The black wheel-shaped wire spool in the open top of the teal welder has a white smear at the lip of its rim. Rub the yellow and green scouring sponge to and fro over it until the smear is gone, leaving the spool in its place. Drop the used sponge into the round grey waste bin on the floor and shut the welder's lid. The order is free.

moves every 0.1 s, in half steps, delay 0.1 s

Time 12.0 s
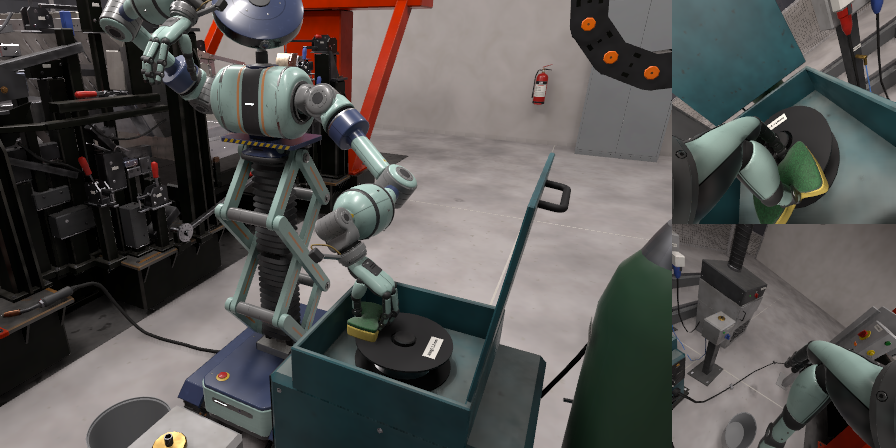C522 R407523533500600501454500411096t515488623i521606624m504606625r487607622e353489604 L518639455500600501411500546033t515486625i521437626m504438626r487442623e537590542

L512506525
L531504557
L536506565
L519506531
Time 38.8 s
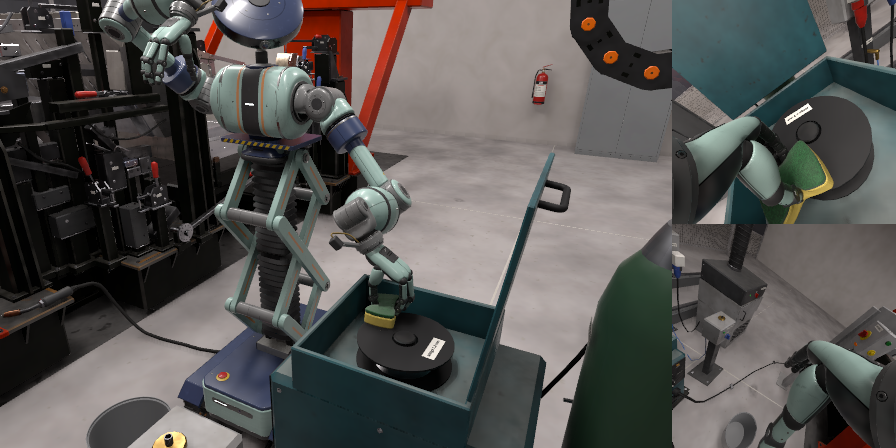C522 R408523532500600501454501411096t515488623i521606624m504606625r487607622e353489604 L530634470501600500411500546034t517486626i521437626m504439626r487442623e541604558

L484416508
L480424510e487476462
L480440510
L490466506
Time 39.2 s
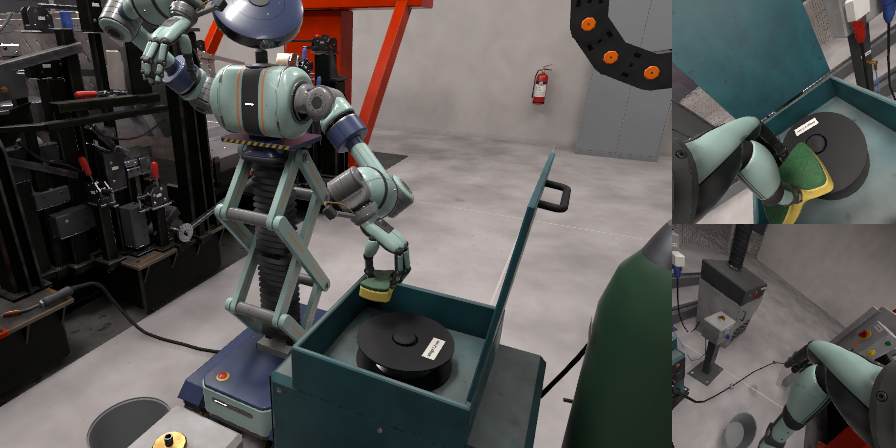C522 R407523532500600501454501411096t515488623i521606624m504606625r487607622e353488604 L525617471501600500411501546033t517486626i521437626m504439626r487442623e541600554

hold
L501500504
hold
hold
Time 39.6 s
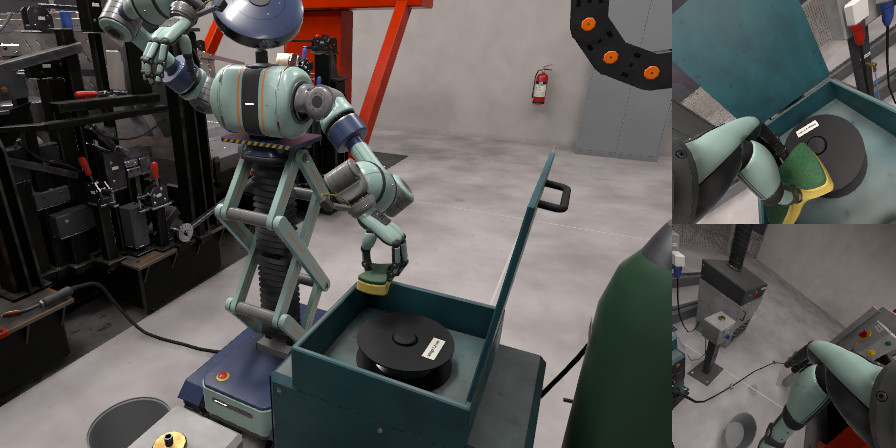C522 R407523532500600501454501411096t515488623i521606624m504606625r487607622e353488604 L525617471501600500411501546033t517486626i521437626m504439626r487442623e541599553

hold
L489498500499508503500
L474496495496518506500
L464494495495524508500
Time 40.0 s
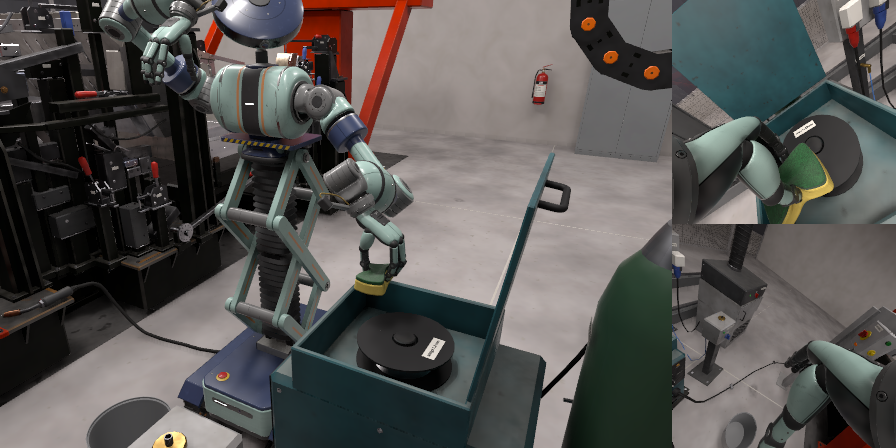C522 R407523532500600501454501411096t515488623i521606624m504606625r487607622e353488604 L521616470498600498416499554033t517486626i521437626m504439626r487442623e540600553

L455494496495530510500
L447498497498532511500
L442500499498534511500
L438500500496534512500
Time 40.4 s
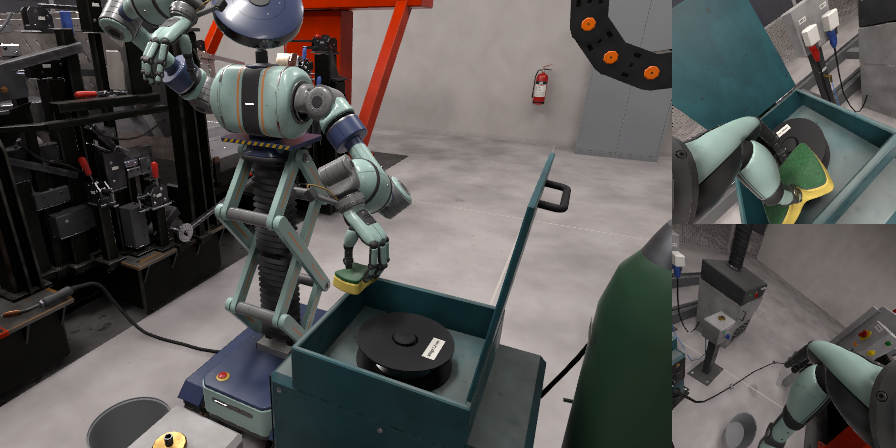C522 R407523532500600501454501411096t515488623i521606624m504606625r487607622e353488604 L510616469491600498430495571033t517486626i521437626m504439626r487442623e539601554

L436502506496534512500
L431504510498534511500e479508491
L427506511498534511500
L424508514498534511500
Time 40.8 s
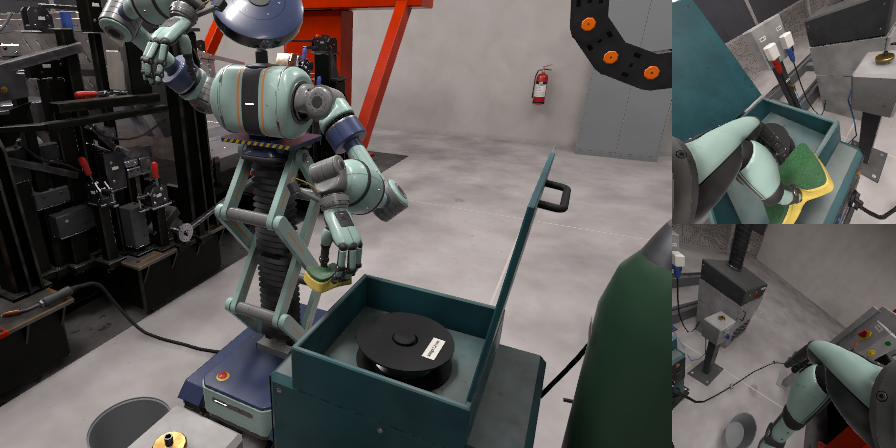C522 R407523532500600501454501411096t515488623i521606624m504606625r487607622e353488604 L494617470482598500452491587033t517486626i521437626m504439626r487442623e537604554

L421510518500534511500
L415514520500536511500
L412514523500536511500
L406516528501534508500
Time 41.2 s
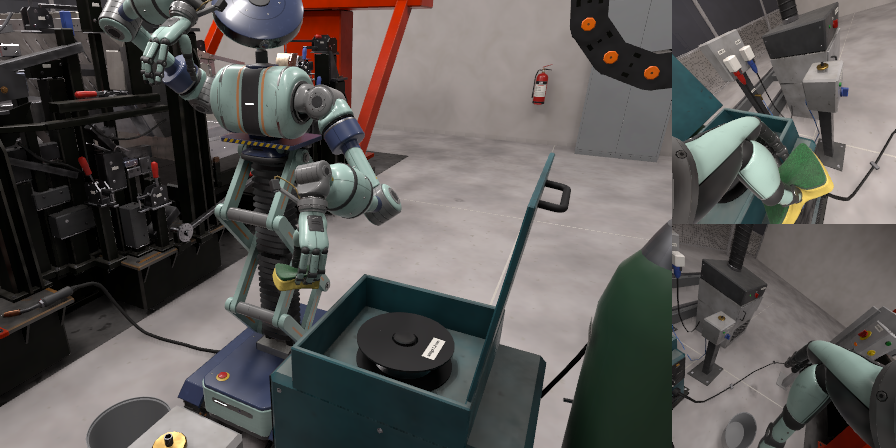C522 R407523532500600501454501411096t515488623i521606624m504606625r487607622e353488604 L472621475475597507481488597033t517486626i521437626m504439626r487442623e531607554

L404518529501534508500
L403520531500534506500
L405520532500532506500
L404522535500530504500
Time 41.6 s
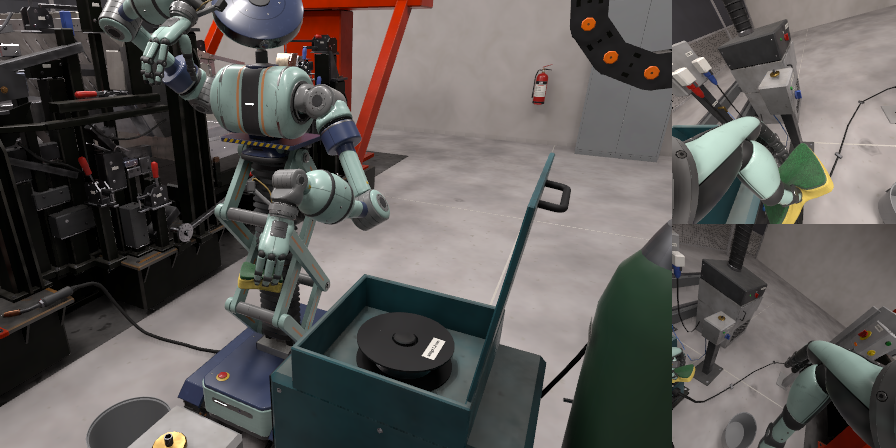C522 R407523532500600501454501411096t515488623i521606624m504606625r487607622e353488604 L450626482474595515507487599033t517485626i521437626m504439626r487442623e523611553

L405524537500530504500
L405526537499528503500
L407526536501526502500
L405526537501526502500
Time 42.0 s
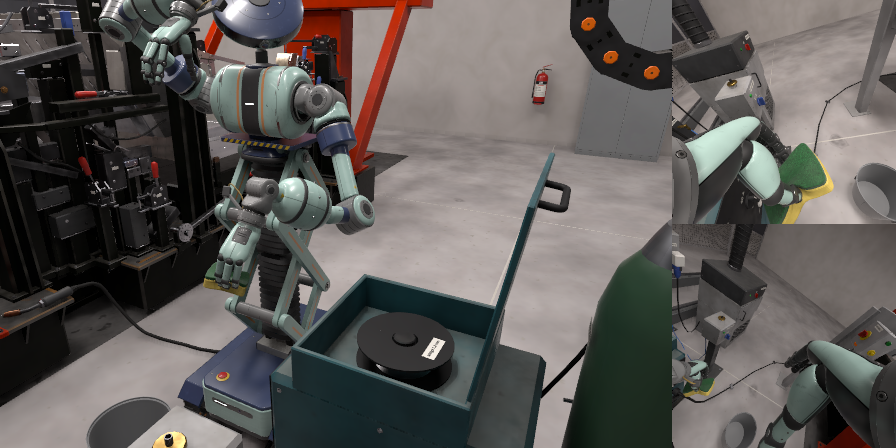C522 R407523532500600501454501411096t515488623i521606624m504606625r487607622e353488604 L432631489476595519525487596033t517485626i521437626m504439626r487442623e512614552

L404526539498526501500
L407528538496524500500
L407528538496524500500
L406530540495524498500
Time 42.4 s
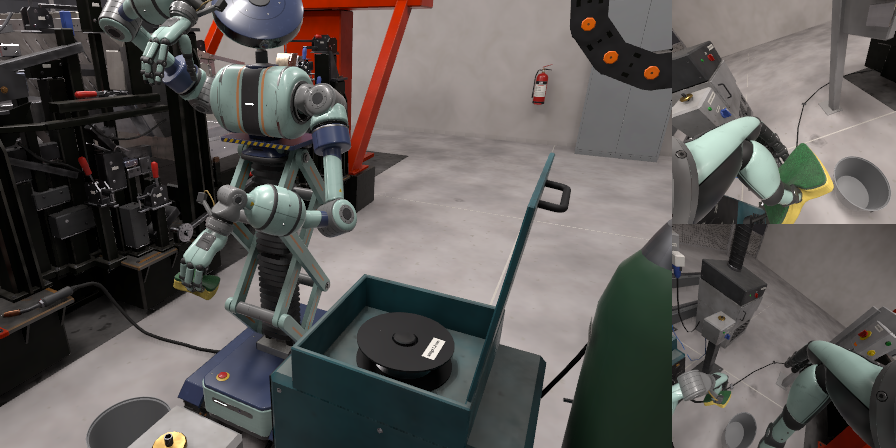C522 R407523532500600501454501411096t515488623i521606624m504606625r487607622e353488604 L410638498481596522543488589033t517485626i521437626m504439626r487442623e499616552

L406532539495522498500
L407534538493522498500
L406532540493522498500e434484485
L408534540490522497500e436476480
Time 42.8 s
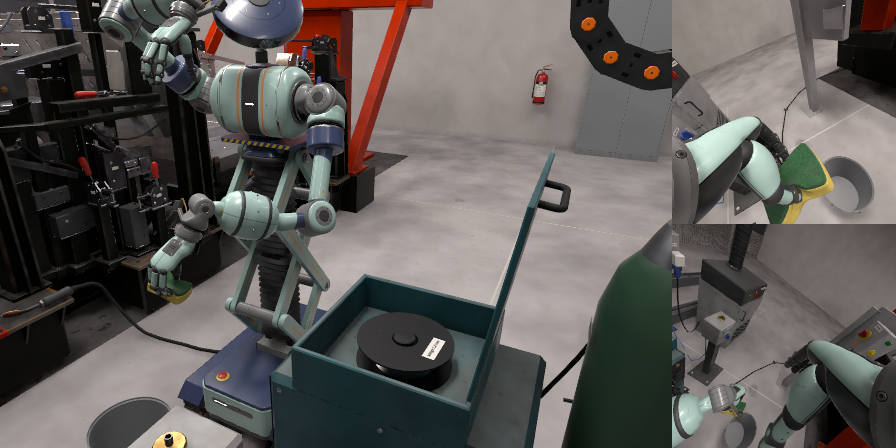C522 R407523532500600501454501411096t515488623i521606624m504606625r487607622e353489604 L389645506487597520558491581033t517485626i521437626m504439626r487442623e485615551

L410538535489520498500e426478492
L409540535487520499500e419482506
L409542535487520499500
L412546532484522498500
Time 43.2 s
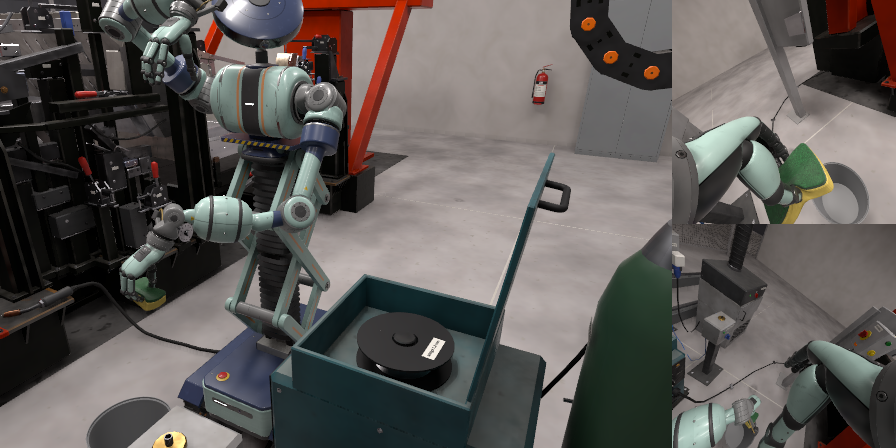C522 R407523532500600501454501411096t515488623i521606624m504606625r487607622e353489604 L369655513492599512570497571033t517485626i521437626m504439626r487442623e470612552

L415548529480522499500e414468510
L424546521479522502500e422458498
L440542512482518503500e428452496
L459532505484514504500e440456500
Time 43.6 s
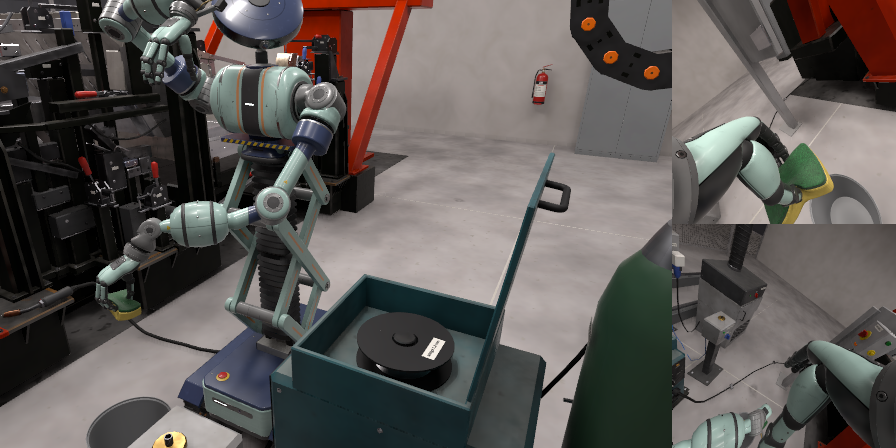C522 R407523532500600501454501411096t515488623i521606624m504606625r487607622e353489604 L352666517494600499581506558033t517485626i521437626m504439626r487442623e455605553

L477520502489510504500e455466500
L492510501494506502500
hold
hold
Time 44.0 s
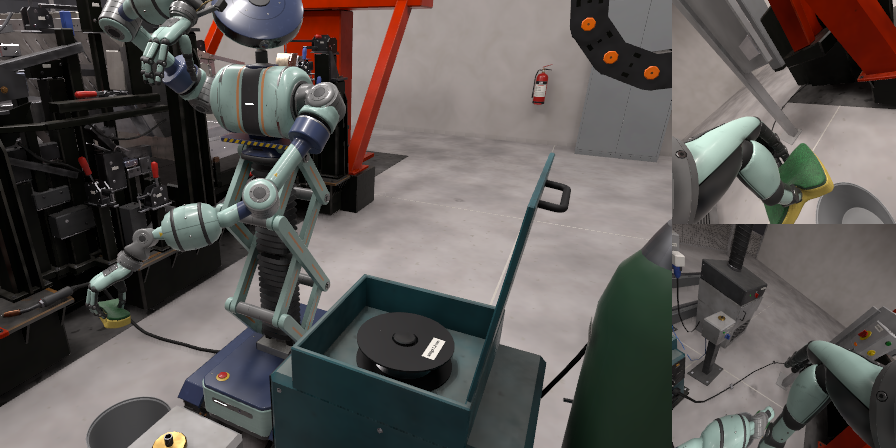C522 R407523532500600501454501411096t515488623i521606624m504606625r487607622e353488604 L348669516492600494584510553033t517485626i521437626m504439626r487442623e451602553

hold
hold
hold
hold
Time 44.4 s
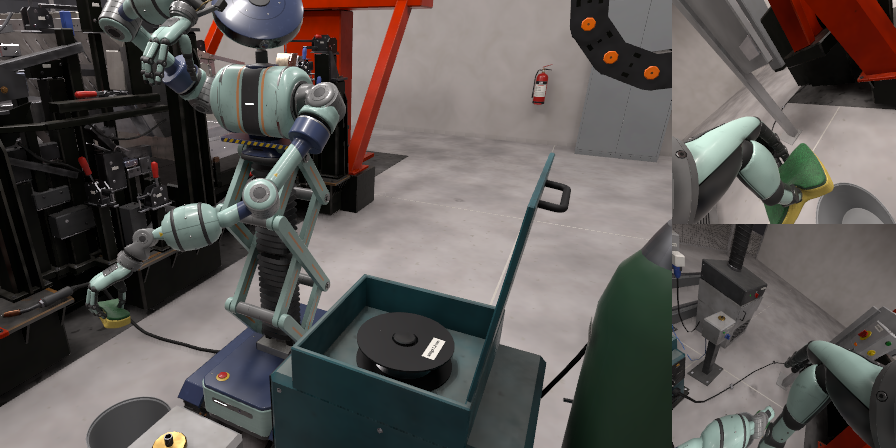C522 R407523532500600501454501411096t515488623i521606624m504606625r487607622e353488604 L348669516492600494584510553033t517485626i521437626m504439626r487442623e451602553

L503498503
hold
L503496503
hold
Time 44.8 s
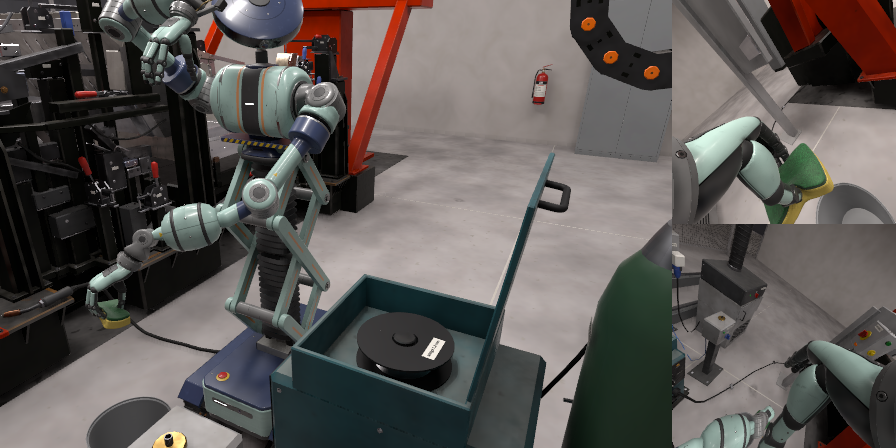C522 R407523532500600501454501411096t515488623i521606624m504606625r487607622e353488604 L348669515492600494584510553033t517485626i521437626m504439626r487442623e451602553

hold
R501502504 L504498505
R501508504e498522490 L504504505e482498503
R501518504e500532489 L504514505e484510502
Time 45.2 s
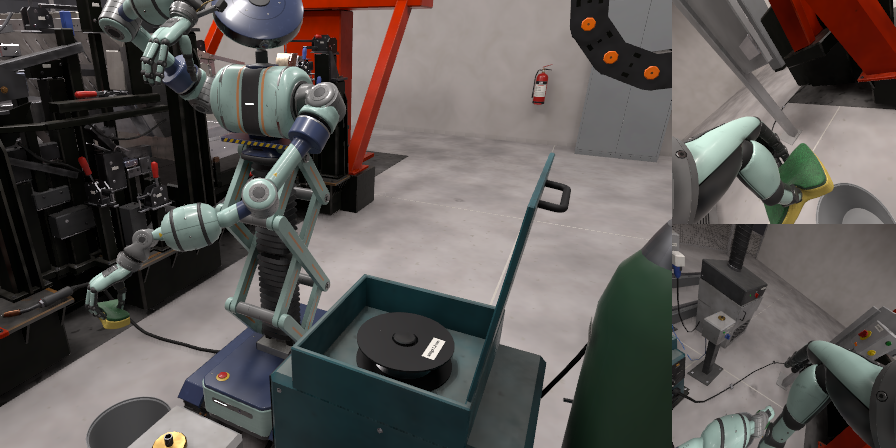C522 R407524532500600501454500411096t515488623i521606624m504606625r487607622e353489604 L348670515492599494584510553033t517485626i521437626m504439626r487442623e451602553

R503526503e500542489 L506526504e482522505
R503534501e499548487 L504534505e482526505
R501542502e498554488 L504542505e479530506
R501550504e495558487 L503546503e478532509
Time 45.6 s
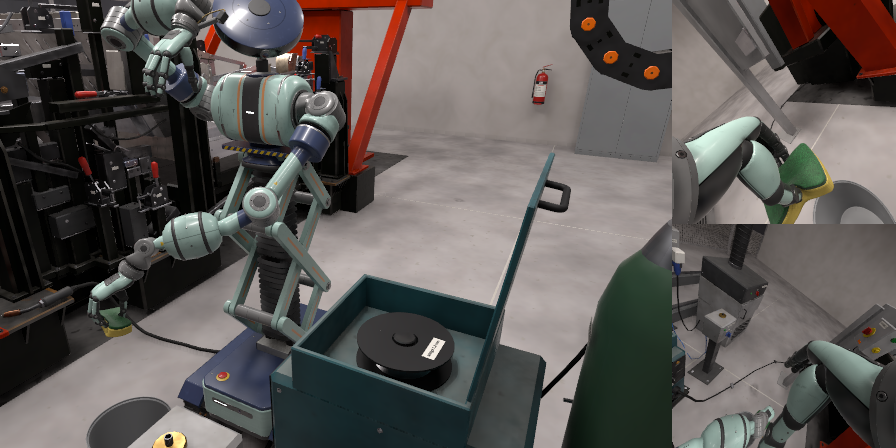C522 R407532532500600501454501411096t515488623i521606624m504606625r487607622e353497604 L348678515492600494584510553033t517485626i521437626m504439626r487442623e451610553

R501550504e495558487 L504548505e478532509
R501544504e497556486 L504540505e481530505
R503538503e498552488 L504534505e482528505
R503538503e498552488 L506536504e481530505
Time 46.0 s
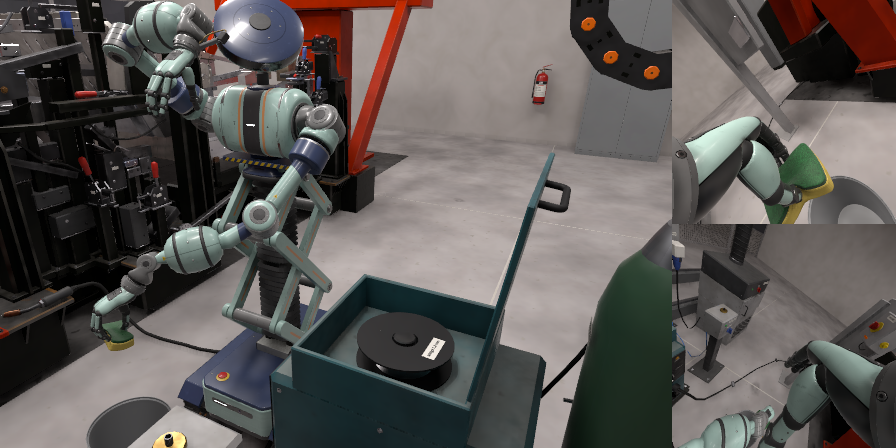C522 R407543532500600501454501411096t515488623i521606624m504606625r487607622e352507604 L348689515492600494584510553033t517485626i521437626m504439626r487442623e450619553

R501536504e498550490 L504536505e482530505
R501536504e498552490 L504536505e482530505
R501540504e498552488 L504536505e481530505
R503538501e498552488 L504536505e482530505
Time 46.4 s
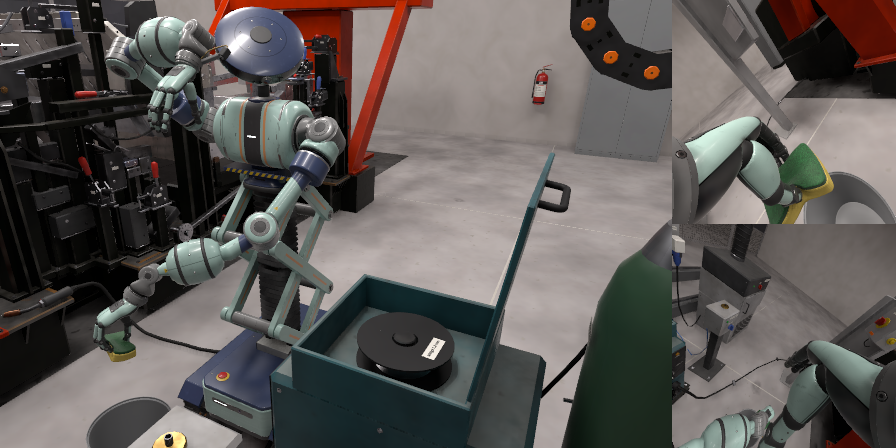C522 R407552532500600501454501411096t515488623i521606624m504606625r487607622e352516604 L348698515492600494584510553033t517485626i521437626m504439626r487442623e450628553

R503538501e498552490 L504536505e482530505
R501540504e498552490 L504538505e482532505
R501540504e498552490 L504538505e483532506
R501538504e498552488 L503536503e483532506
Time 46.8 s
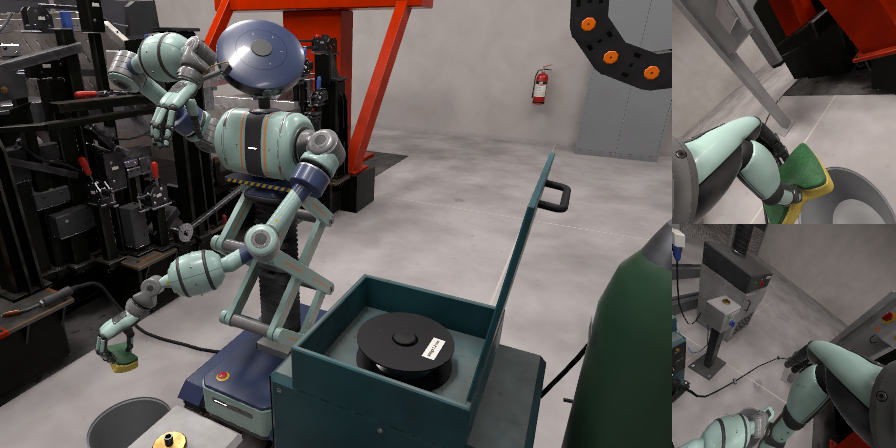C522 R407562532500600501454501411096t515488623i521606624m504606625r487607622e352525604 L348708515492600494584510553033t517485626i521437626m504439626r487442623e450638553

R501538504e498552488 L503536503e482532505
R501540502e498554488 L504536505e484532504
R501540502e498552490 L504536505e484532504
R503540503e498552490 L504538505e482532505
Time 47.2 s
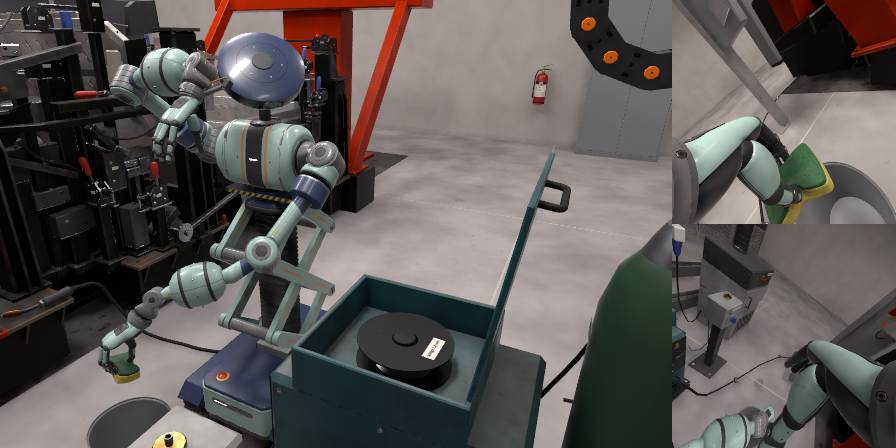C522 R407570532500600501454501411096t515488623i521606624m504606625r487607622e352535604 L348716515492600494584510553033t517485626i521437626m504439626r487442623e450647553

R503540503e498552490 L503538503e483532506
R501538502e498552490 L503536503e484532504
R501534502e500552489 L504532505e488534502
R501526504e501546491 L504522505e489530500
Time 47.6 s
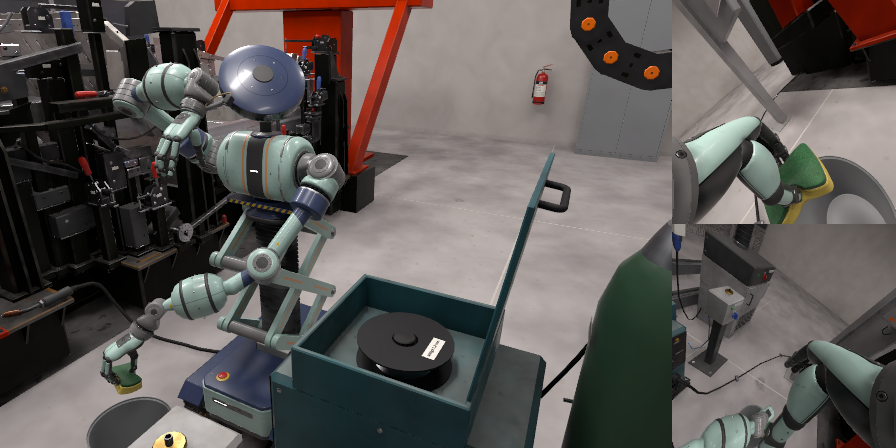C522 R407579532500600501454501411096t515488623i521606624m504606625r487607622e353544604 L348725515492600494584510553033t517485626i521437626m504439626r487442623e450656553

R503514503e501532491 L504514505e488516502
hold
R501500504 L503498503
hold
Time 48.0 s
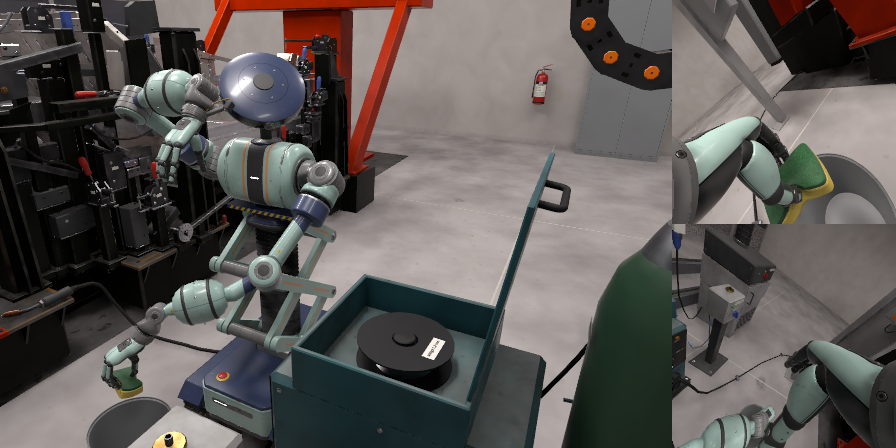C522 R408581533500600501454501411096t515488623i521606624m504606625r487607622e353546604 L348727515492600494584510553033t517485626i521437626m504439626r487442623e450659553

hold
hold
hold
Lt498495500i500495501m500494501r500493501
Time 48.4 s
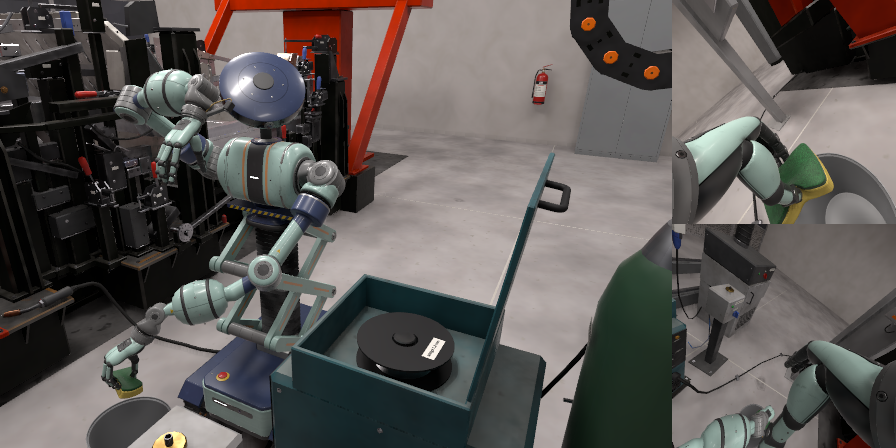C522 R407581532500600501454501411096t515488623i521606624m504606625r487607622e353546604 L348727515492600494584510553033t517485626i521437626m504439626r487442623e450659553

Lt498507500i500481501m500479501r500481501
Lt498514499i500472499m500473500r501470500
Lt499514498i500475497m500478498r501475498
Lt499511498m500484498r501483497
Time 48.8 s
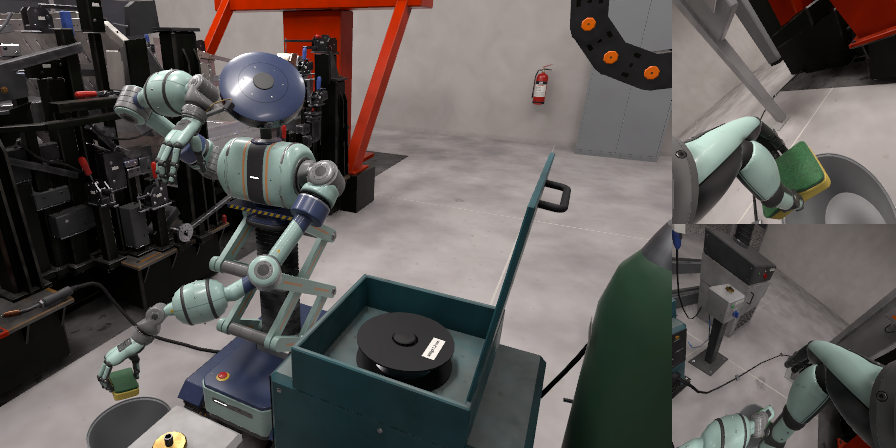C522 R407581532500600501454501411096t515488623i521606624m504606625r487607622e353546604 L348727515492600494584510553075t515499625i521408625m504411626r488412623e450659553

Lt500504499i500495499m500493499r500490498
Lr500495499
hold
Lt500499501
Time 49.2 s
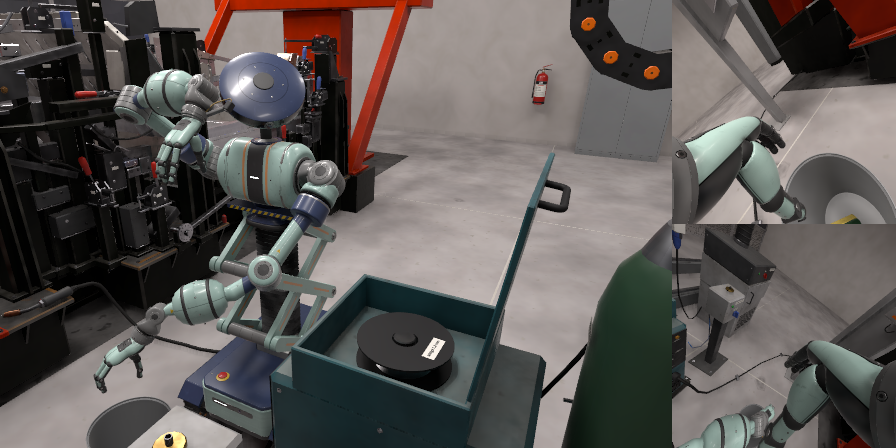C522 R407581532500600501454501411096t515488623i521606624m504606625r487607622e353547604 L348727515492600494584510553081t515502624i521405625m504406625r488405621e450659553

hold
Lt500499500
hold
L504494500501498502500i500504501m500502500r500502500
L508474493500496506500t500497500i500507500m500505500r500505500e503490486
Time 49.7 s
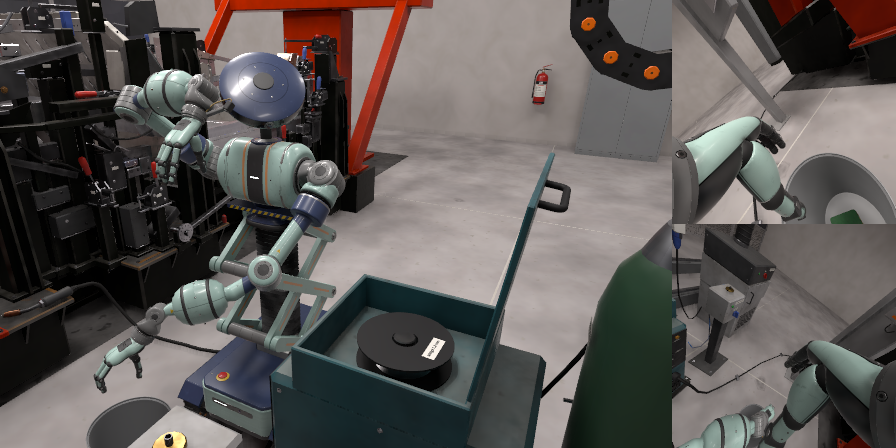C522 R407581532500600501454501411096t515488623i521606624m504606625r487607622e353547604 L348727515492600495584510553079t515500624i521406625m504406625r488405621e450659552

L513454484500494511500t500494500r500505500e523488470
R503500501 L518436476501490515500i500504500m500505500r500505500e535492467
L523424472503488518500t500495500i500502500m500504500r500504500e542500471
L530412467502486523500t500495500i500504500m500502500e551502472
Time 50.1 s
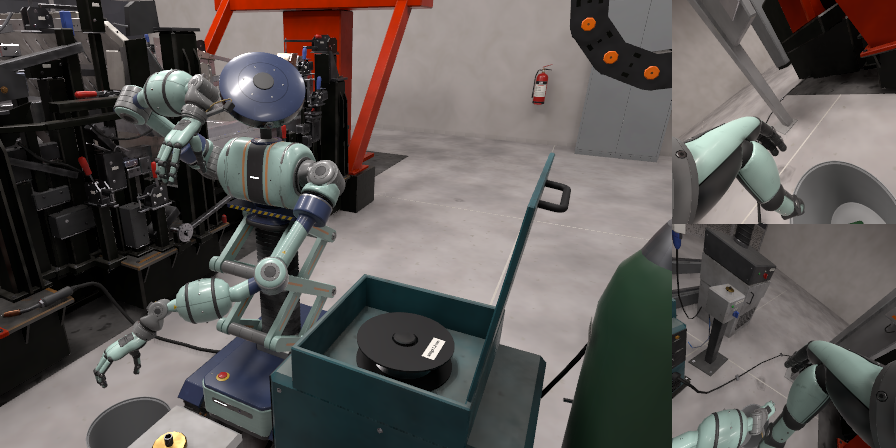C522 R407581532500600501454501411096t515488623i521606624m504606625r487607622e353547604 L350716511483598495579517559068t515495624i521413625m504412625r488411621e461659545

L536406465502484527500t501486500i500509500m500504500e555502475
L540404465502482527500t500498500i500501500m500501500
L543406466504484526500t500502500i500498500
L547406467504484528500i500495500
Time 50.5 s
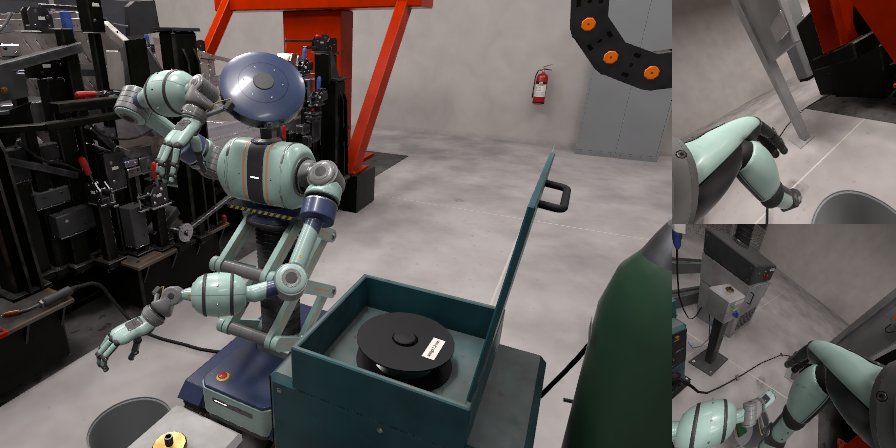C522 R408581532500600501454501411096t515488623i521606624m504606625r487607622e353547604 L357696503464593493566530568056t515487624i521418625m504415625r488413621e475661540

L550408468503482529500e544514502
L553410471503482529500
L556412472503482529500t500501500
L560414473503482529500
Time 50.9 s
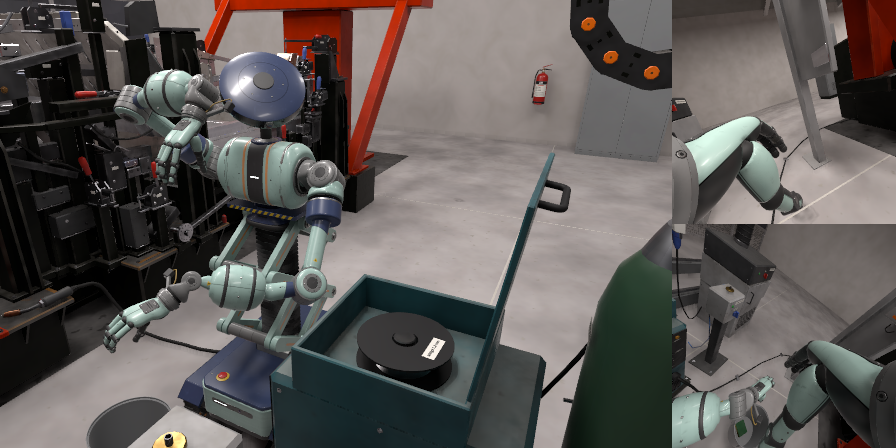C522 R408581532500600501454501411096t515488623i521606624m504606625r487607622e353546604 L368675496446583490549541577063t515492624i521414625m504414625r488413621e486664541

L563416474503482529500
L567416474503482529500
L569420478503482529500e536508505
L572424481501482530500
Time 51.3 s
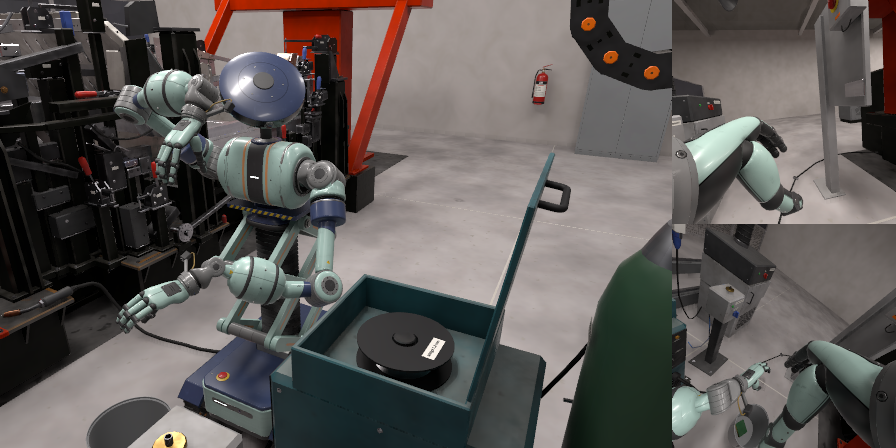C522 R407581532500600501454501411096t515488623i521606624m504606625r487607622e353547604 L383653489428568482525548584063t515492624i521414625m504414625r488413621e496667543

L573426483501484530500
L575426484503484529500
L580428484503482529500
L582432485500482528500
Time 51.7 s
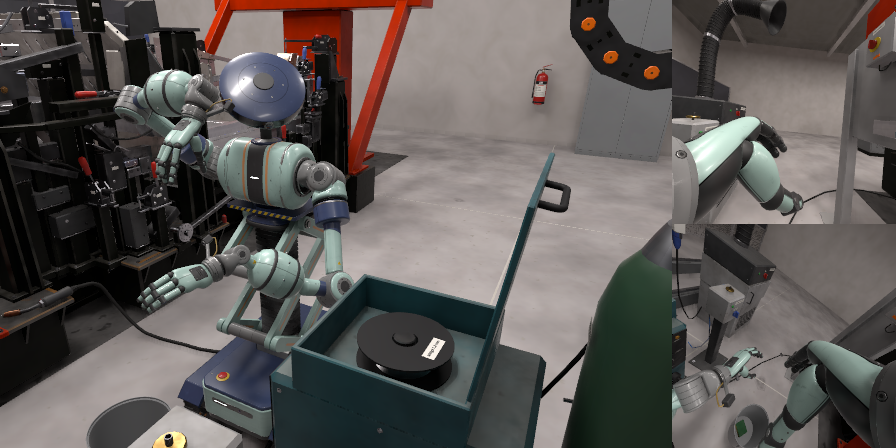C522 R408581532500600501454501411096t515488623i521606624m504606625r487607622e353547604 L400636484418550473502550587063t515492624i521414625m504414625r488413621e504670548

L583434487500484528500e527506515
L586436488502484527500e528504513
L589440491502484527500
L590444493500484528500
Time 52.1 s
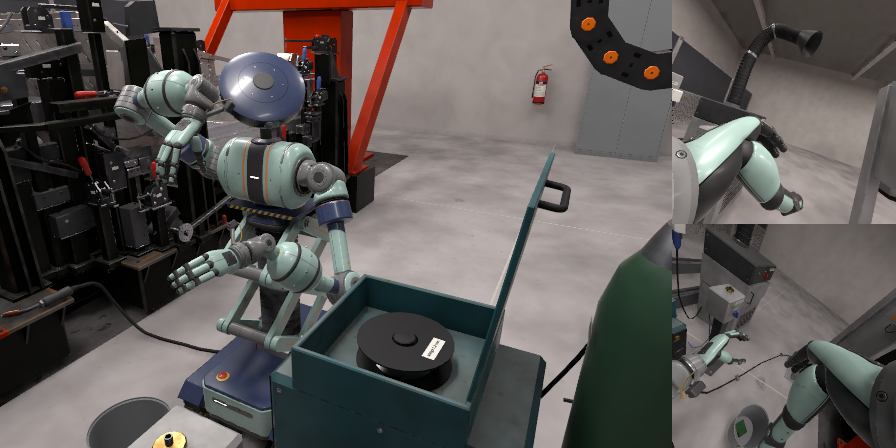C522 R408581532500600501454501411096t515488623i521606624m504606625r487607622e353547604 L416623481413535465484547587063t515492624i521414625m504414625r488413621e511672552

L591444493500484528500
L592446494501486525500
L593450496501486525500e520502512
L595452497500486523500
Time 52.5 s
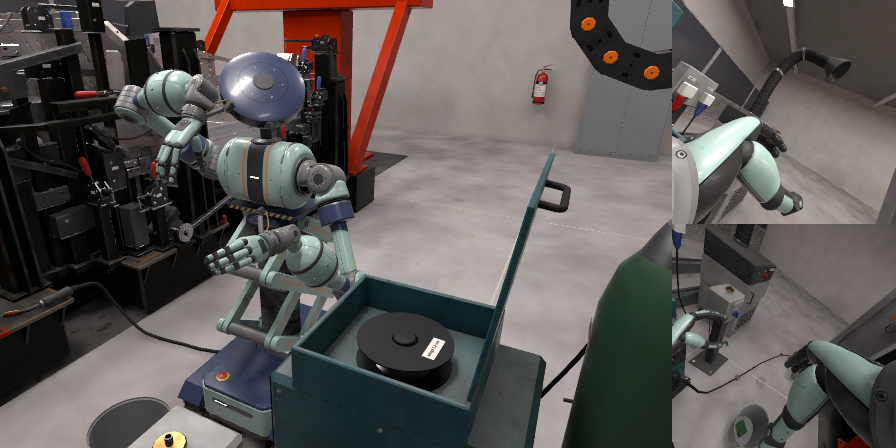C522 R407581532500600501454501411096t515488623i521606624m504606625r487607622e353547604 L436611479412518455465541584063t515492624i521414625m504414625r488413621e517673557

L596454499500486523500
L599454500500486523500
L599458500500486523500
L601460500500486522500e514500509
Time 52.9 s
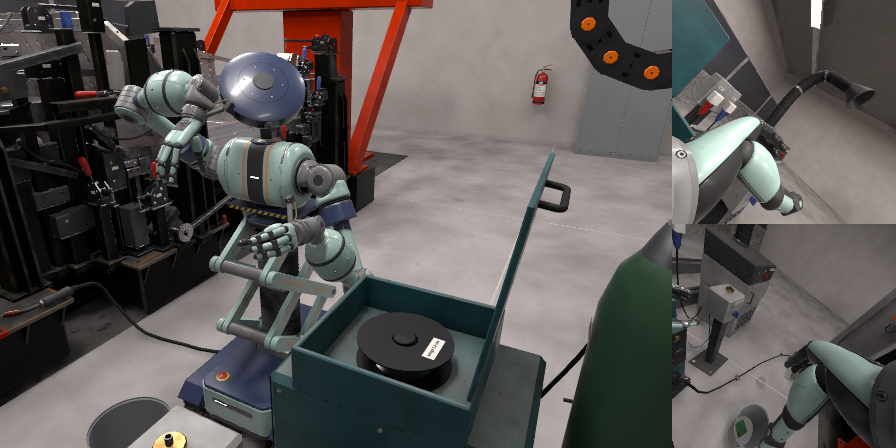C522 R407581532500600501454501411096t515488623i521606624m504606625r487607622e353547604 L458600478416503446450533580063t515492624i521414625m504414625r488413621e522674560

L602460503499486520500e520496507
L600464504499488520500e517496506
L603466505499488520500e515498505
L603468505499488520500e517496504
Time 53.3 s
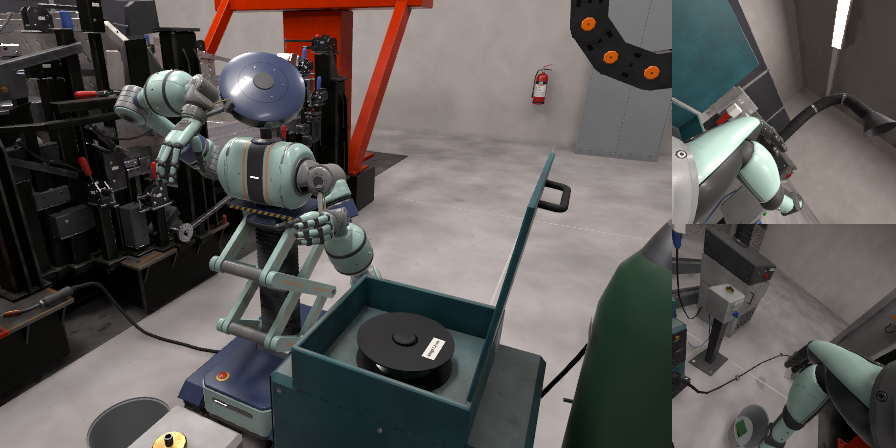C522 R408581532500600501454501411096t515488623i521606624m504606625r487607622e353547604 L480592478422490439438524575063t515492624i521414625m504414625r488413621e528673563

L605468505498488518500e517492504
L605470506499488515500e517490504
L604472507499488515500e518490502
L606474508499488515500
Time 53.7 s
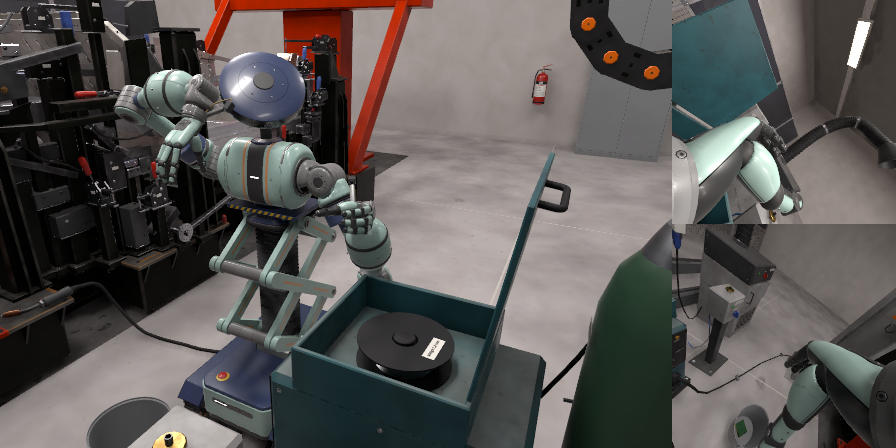C522 R408581532500600501454501411096t515488623i521606624m504606625r487607622e353546604 L503585478429480432430516569063t515492624i521414625m504414625r488413621e534671566

L606476508499490515500
L606476508499490513500
L607478510499490513500
L607480510500490511500e526482501
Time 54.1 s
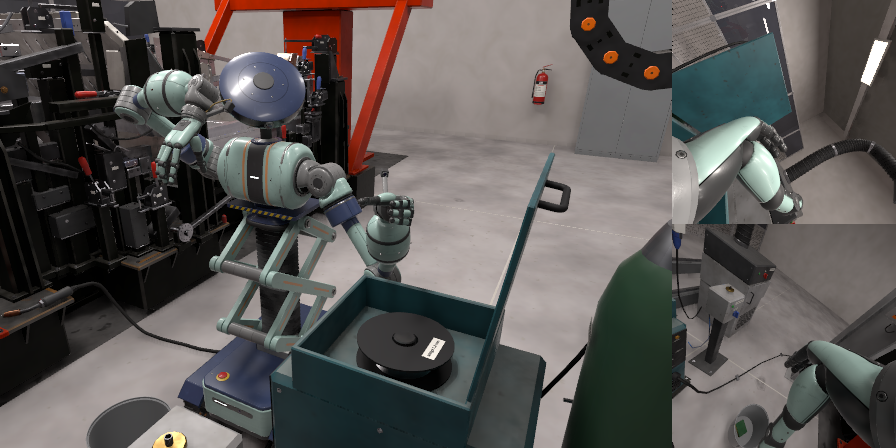C522 R408581532500600501454501411096t515488623i521606624m504606625r487607622e353547604 L530579479438472427423507563063t515492624i521414625m504414625r488413621e540668567

L606482508500490511500e529480502
L607482510499492509500
L607482510499492509500
L607484510501490508500
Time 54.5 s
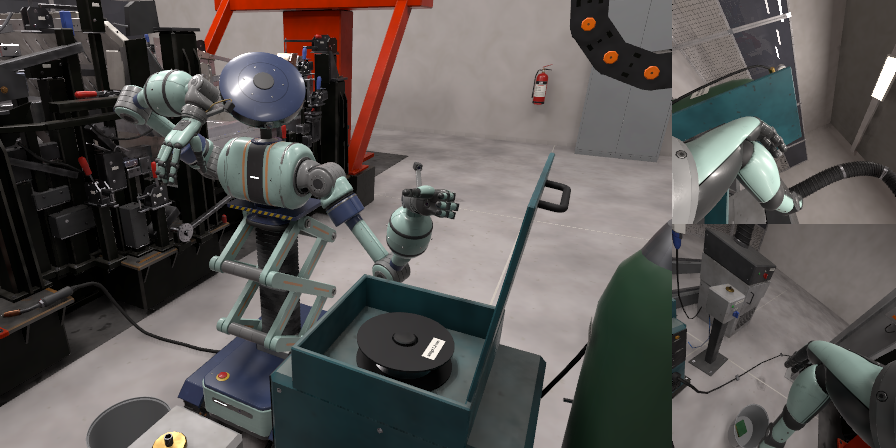C522 R408581532500600501454501411096t515488623i521606624m504606625r487607622e353547604 L551575480444469423419502559063t515492624i521414625m504414625r488413621e547664569

L606486508500490506500
L606486508500492504500
L606486508501492504500
L608486508503492503500
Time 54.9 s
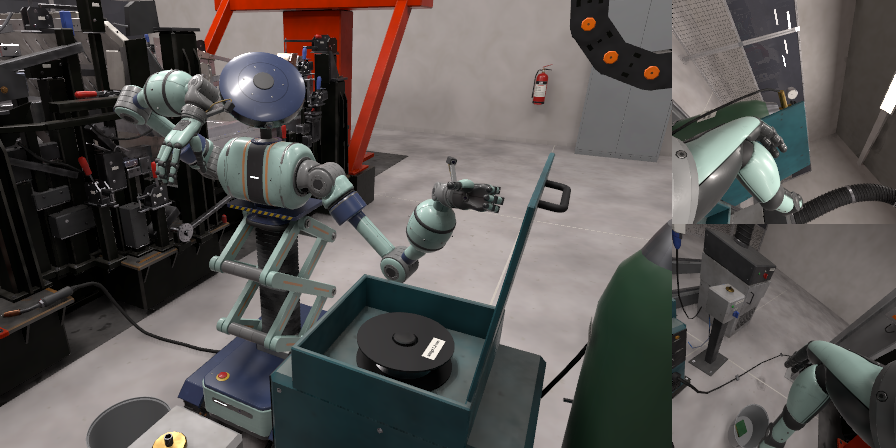C522 R408581532500600501454501411096t515488623i521606624m504606625r487607622e353547604 L575572481450467420415499553063t515492624i521414625m504414625r488413621e553657569

L608488503503492501500e535456497
L607486499504492499500
L600484492506492498500
L569480473507492495500
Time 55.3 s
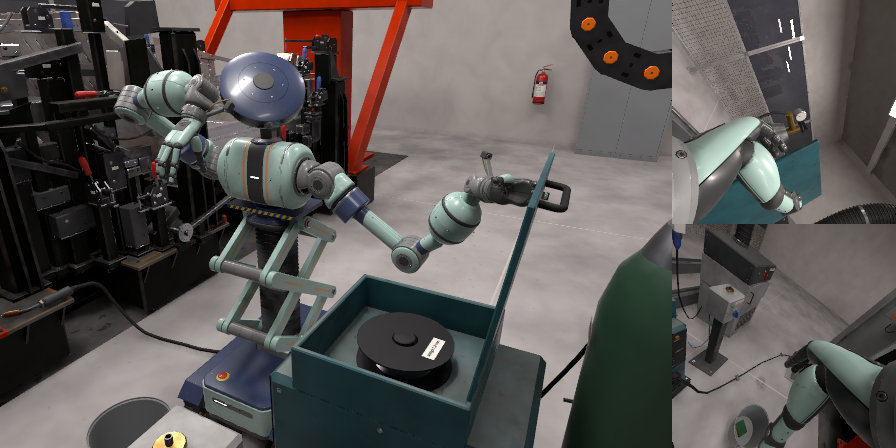C522 R408581532500600501454501411096t515488623i521606624m504606625r487607622e353547604 L598569480454469416413497549063t515492624i521414625m504414625r488413621e561646568

L534476455507494495500
L499476442
L480480441
L484488465
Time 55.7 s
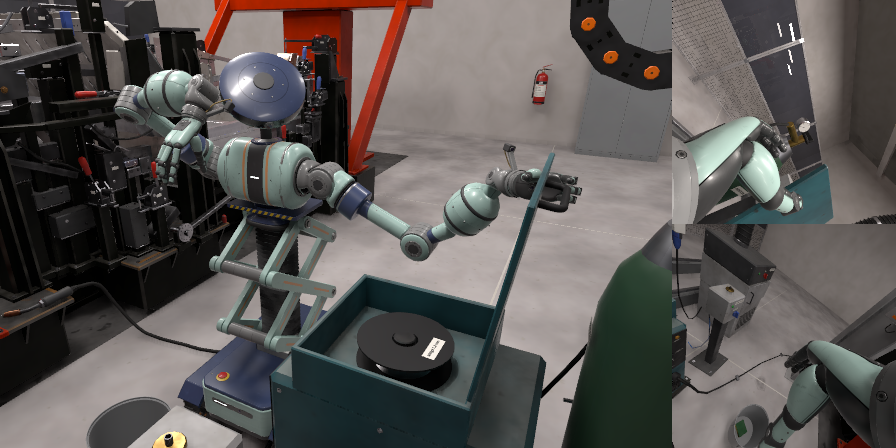C522 R407581532500600501454501411096t515488623i521606624m504606625r487607622e353547604 L603564468456474414411498546063t515492624i521414625m504414625r488413621e564637564

L495496491500498500500
hold
R501498504
hold
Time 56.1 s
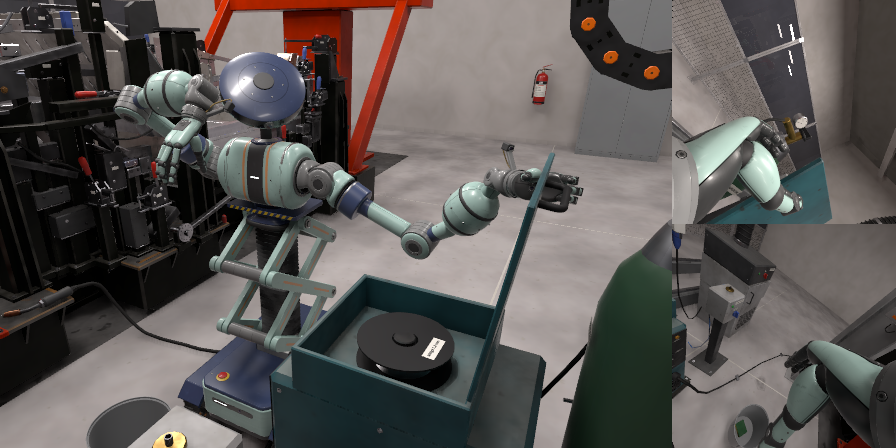C522 R408581532500600501454501411096t515488623i521606624m504606625r487607622e353547604 L602564466457474414411498545063t515492624i521414625m504414625r488413621e564636563

hold
hold
hold
L501500504
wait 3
L491488482
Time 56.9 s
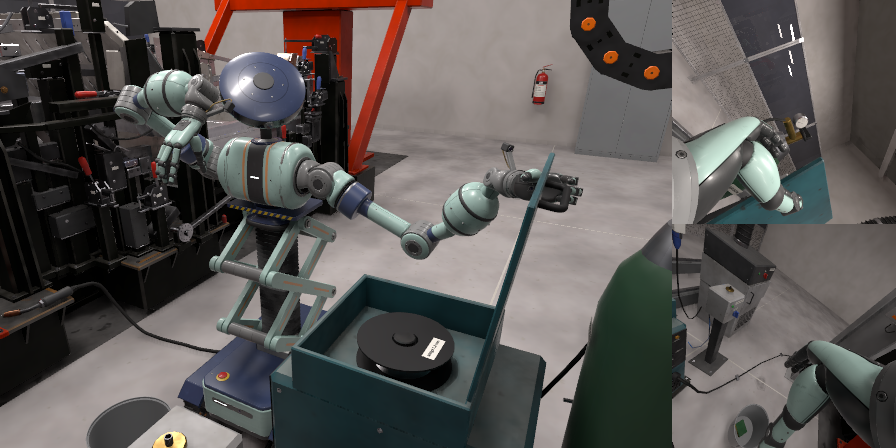C522 R407581532500600501454501411096t515488623i521606624m504606625r487607622e353547604 L602564467457474414411498545063t515492624i521414625m504414625r488413621e564637563

L482480464
L486484475
hold
hold
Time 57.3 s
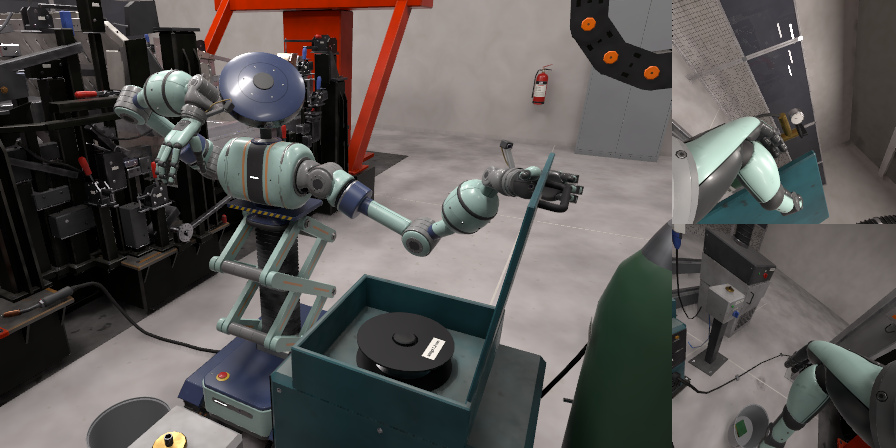C522 R407581532500600501454501411096t515488623i521606624m504606625r487607622e353547604 L599562461457474414411498545063t515492624i521414625m504414625r488413621e564633561

hold
L487498511498504494500t500498500i500502500m500502500r500502500
L471498520496506489500t500495500i500505500m500505500r500505500e499514509
L461500526494506485500i500505500
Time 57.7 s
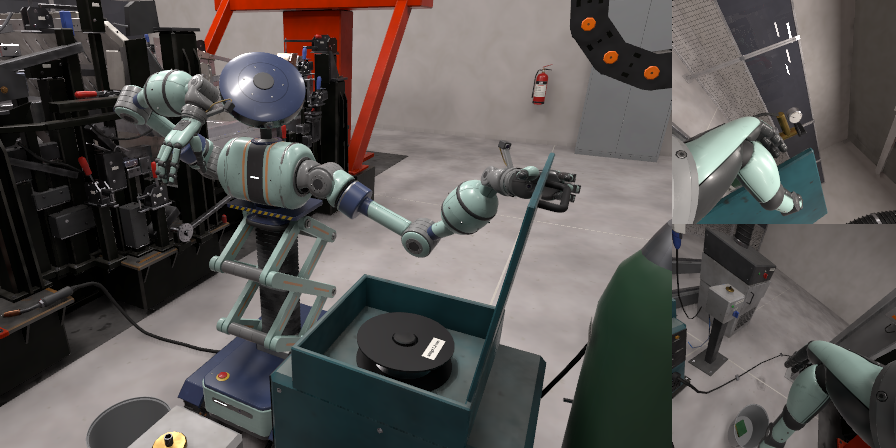C522 R407581532500600501454501411096t515488623i521606624m504606625r487607622e353547604 L596562463454474415412503547060t515491624i521416625m504416625r488415621e564635563

L457500527492506484500t500499500i500501500m500501500r500505500
L455502528491508482500t501489499i500506499m500503499r500506500
L449504530490508480500t501477497i499514499m500506499
L438508535491508476500t503466492i499521497m500510498
